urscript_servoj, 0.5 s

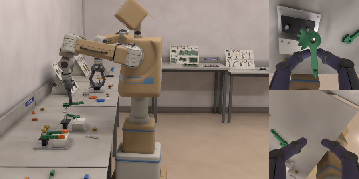R joints 120 62 -119 122 -71 15 -59, 325 -335 173, 1 19 -98, -89 -45 -10, 28, tips 0 -23 146, 0 22 146. L joints 103 7 -108 86 -66 19 -80, 395 67 143, -6 -16 -99, 34 -93 13, 7, tips 0 11 146, 0 -13 146. Torso joints 523. Base. Camera -158 1922 602, 10 -98 -20, -99 -10 1
servoj([2.1009, 1.0864, -2.0841, 2.1238, -1.2354, 0.2605, -1.0242]) # right
rq_move(198) # right
set_thumb([0.000, -0.023, 0.146]) # right
set_index([0.000, 0.022, 0.146]) # right
servoj([1.8044, 0.1292, -1.8895, 1.5007, -1.1452, 0.3237, -1.3879]) # left
rq_move(240) # left
set_thumb([0.000, 0.011, 0.146]) # left
set_index([0.000, -0.013, 0.146]) # left
set_torso([0.523])
set_base([0.000, 0.000, 0.0000])

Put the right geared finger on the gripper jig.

servoj([2.1066, 1.0298, -2.1217, 2.1795, -1.3451, 0.1514, -0.9512]) # right
rq_move(197) # right
set_thumb([0.000, -0.022, 0.146]) # right
set_index([0.000, 0.023, 0.146]) # right
servoj([1.8036, -0.0091, -1.9970, 1.4858, -1.1598, 0.2515, -1.3541]) # left
rq_move(255) # left
set_thumb([0.000, -0.011, 0.134]) # left
set_index([0.000, 0.019, 0.127]) # left
set_base([0.000, 0.000, -0.0003])
